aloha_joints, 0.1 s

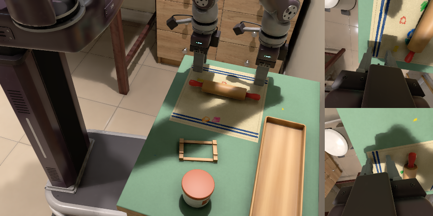R joints -28 76 21 41 0 42 38, 514 53 23, 0 0 -100, -16 -99 0, 37. L joints -21 55 28 104 -1 -6 13, 339 82 25, 0 0 -100, -16 -99 0, 36. Torso joints 780. Base. Camera 348 -676 651, -11 66 -74, 99 16 0
[-0.368, 0.952, 0.487, 1.809, -0.014, -0.108, 0.221, 0.38, -0.491, 1.327, 0.370, 0.718, -0.005, 0.729, 0.656, 0.39, 0.780, 0.000, 0.000, 0.000]

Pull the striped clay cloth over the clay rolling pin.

[-0.368, 0.970, 0.490, 1.794, -0.014, -0.114, 0.220, 0.38, -0.493, 1.352, 0.360, 0.700, -0.005, 0.730, 0.658, 0.50, 0.780, 0.000, 0.000, 0.000]
